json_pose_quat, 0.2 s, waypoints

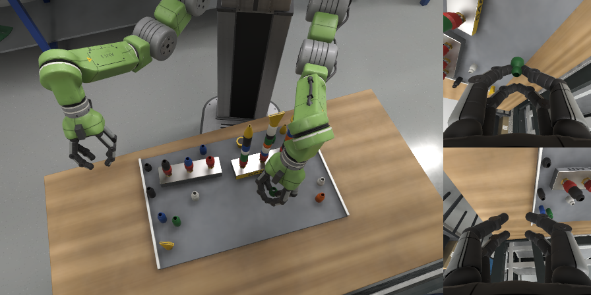R 577 -396 220, 39 13 -91, -28 96 1, 28, tips 18 -22 146, 18 22 146, -18 22 147, -18 -22 147. L 625 61 183, 24 -19 -95, 62 78 0, 9, tips 19 12 144, 18 -14 146, -18 -5 145, -18 5 145. Base. Camera 902 -55 992, -45 -3 -89, -8 100 1
{"right": {"position": [0.577, -0.396, 0.220], "rotation": [0.208, -0.139, 0.968, 0.035], "gripper": 0.028, "thumb": [0.018, -0.022, 0.146], "index": [0.018, 0.022, 0.146], "middle": [-0.018, 0.022, 0.147], "ring": [-0.018, -0.022, 0.147]}, "left": {"position": [0.625, 0.061, 0.183], "rotation": [0.147, 0.325, 0.933, -0.049], "gripper": 0.009, "thumb": [0.019, 0.012, 0.144], "index": [0.018, -0.014, 0.146], "middle": [-0.018, -0.005, 0.145], "ring": [-0.018, 0.005, 0.145]}, "base": [0.000, 0.000, 0.000]}

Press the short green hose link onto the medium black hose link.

{"right": {"position": [0.577, -0.397, 0.219], "rotation": [0.207, -0.140, 0.968, 0.032], "middle": [-0.018, 0.022, 0.146], "ring": [-0.018, -0.022, 0.146]}, "left": {"position": [0.625, 0.013, 0.202], "rotation": [0.145, 0.321, 0.934, -0.051], "gripper": 0.000, "thumb": [0.019, -0.001, 0.139], "index": [0.018, 0.014, 0.131], "middle": [-0.018, 0.019, 0.131], "ring": [-0.018, -0.019, 0.130]}}
